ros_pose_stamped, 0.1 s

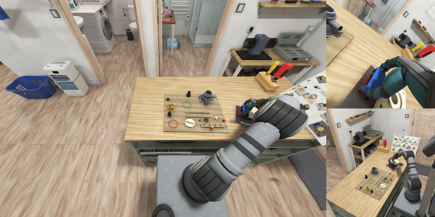R 465 -386 77, 4 7 -100, 93 -38 1, 53, tips 13 6 104, 20 72 105, 6 72 105. Base. Head 0 53. Camera 14 158 678, 60 0 -80, 0 -100 0
pose: {position: {x: 0.4650, y: -0.3857, z: 0.0772}, orientation: {x: -0.829, y: -0.558, z: -0.035, w: 0.017}}
gripper: {position: 0.0532}
thumb: {thumb_x: 0.0134, thumb_y: 0.0065, thumb_z: 0.1045}
index: {index_x: 0.0197, index_y: 0.0722, index_z: 0.1053}
middle: {middle_x: 0.0056, middle_y: 0.0724, middle_z: 0.1051}
base: {forward: 0.0000, left: 0.0000, turn_left: 0.000}
head: {pan: -0.001, tilt: 0.924}

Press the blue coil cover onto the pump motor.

pose: {position: {x: 0.4655, y: -0.3850, z: 0.0740}, orientation: {x: -0.831, y: -0.555, z: -0.035, w: 0.017}}
gripper: {position: 0.0386}
thumb: {thumb_x: 0.0143, thumb_y: 0.0284, thumb_z: 0.1015}
index: {index_x: 0.0189, index_y: 0.0611, index_z: 0.1045}
middle: {middle_x: 0.0060, middle_y: 0.0623, middle_z: 0.1040}
base: {forward: 0.0000, left: 0.0002, turn_left: 0.000}
head: {pan: 0.001, tilt: 0.924}
